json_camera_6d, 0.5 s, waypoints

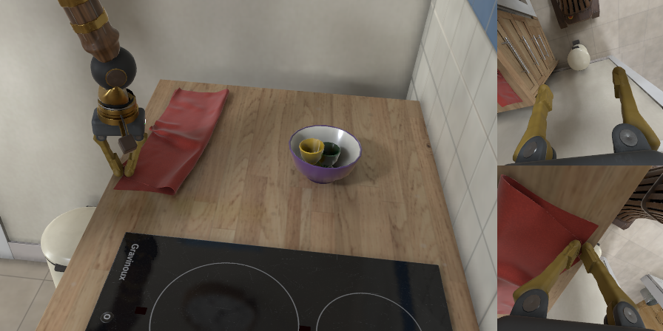R -233 4 970, -7 78 63, -99 1 -13, 2. L -570 -294 955, -3 77 63, -99 -10 7, 100. Camera 640, 3 -77 -63
{"right": {"position": [-0.233, 0.004, 0.970], "rotation": [0.104, 0.630, -0.770, -0.992, 0.009, -0.126], "gripper": 0.002}, "left": {"position": [-0.570, -0.294, 0.955], "rotation": [-0.115, 0.625, -0.772, -0.993, -0.098, 0.068], "gripper": 0.100}}

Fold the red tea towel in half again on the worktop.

{"right": {"position": [-0.229, 0.000, 0.954], "rotation": [0.177, 0.630, -0.756, -0.984, 0.086, -0.159], "gripper": 0.005}, "left": {"position": [-0.570, -0.294, 0.955], "rotation": [-0.115, 0.626, -0.771, -0.993, -0.098, 0.069], "gripper": 0.100}}
